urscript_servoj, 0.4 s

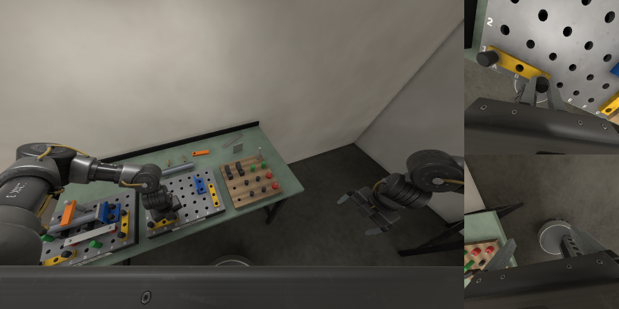R joints 96 77 -123 130 -68 -16 25, 309 -450 227, 0 0 -100, -91 -42 0, 110. L joints 69 39 -116 115 -59 -31 16, 349 266 89, 0 0 -100, 57 -82 -1, 22. Torso joints 942. Base. Head 0 51. Camera 126 0 812, 63 0 -78, 0 -100 0
servoj([1.6744, 1.3487, -2.1406, 2.2705, -1.1862, -0.2770, 0.4277]) # right
rq_move(0) # right
servoj([1.2030, 0.6829, -2.0289, 2.0068, -1.0374, -0.5365, 0.2850]) # left
rq_move(204) # left
set_torso([0.942])
set_base([0.000, 0.000, 0.0000])
set_head([0.0014, 0.8917])

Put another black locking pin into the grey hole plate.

servoj([1.6740, 1.3471, -2.1405, 2.2684, -1.1858, -0.2759, 0.4273]) # right
servoj([1.1888, 0.6803, -2.0289, 1.9864, -1.0223, -0.5400, 0.2651]) # left
rq_move(234) # left
set_base([0.000, 0.000, 0.0001])
